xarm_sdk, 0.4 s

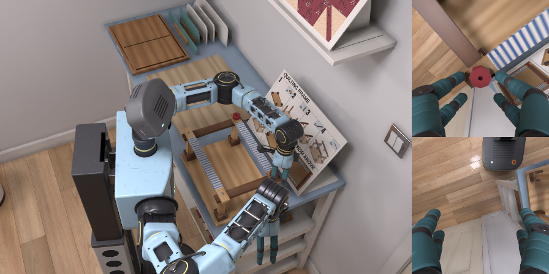R 360 -251 1137, 0 0 -100, 0 100 0, 112, tips 19 -66 131, 19 66 131, -19 66 131, -19 -66 131. L 497 50 1009, 0 0 -100, 37 93 0, 42, tips 19 29 131, 19 -29 131, -19 -28 131, -19 29 131. Base. Camera 123 -807 2259, 8 64 -76, 99 -11 1
right.set_servo_cartesian([360.1, -251.4, 1137.2, 179.9, -0.1, -180.0])
right.set_gripper_position(850)
right.move_thumb(18.6, -65.9, 131.2)
right.move_index(18.6, 65.7, 131.2)
right.move_middle(-18.6, 65.7, 131.2)
right.move_ring(-18.6, -65.7, 131.2)
left.set_servo_cartesian([497.1, 49.7, 1008.9, 180.0, 0.1, 158.2])
left.set_gripper_position(321)
left.move_thumb(19.0, 29.0, 131.2)
left.move_index(18.6, -29.4, 130.6)
left.move_middle(-18.6, -28.3, 130.7)
left.move_ring(-18.6, 29.0, 131.0)
base.move(0.0, 0.0, 0.0)

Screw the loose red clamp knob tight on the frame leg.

right.set_servo_cartesian([360.1, -251.3, 1137.2, 179.9, -0.1, -180.0])
left.set_servo_cartesian([494.6, 68.5, 1009.1, 180.0, 0.1, 220.4])
left.set_gripper_position(325)
left.move_thumb(19.0, 28.9, 131.2)
left.move_index(18.6, -29.5, 130.6)
left.move_middle(-18.6, -28.0, 131.1)
left.move_ring(-18.6, 28.4, 131.2)
base.move(-0.1, 0.1, 0.0)
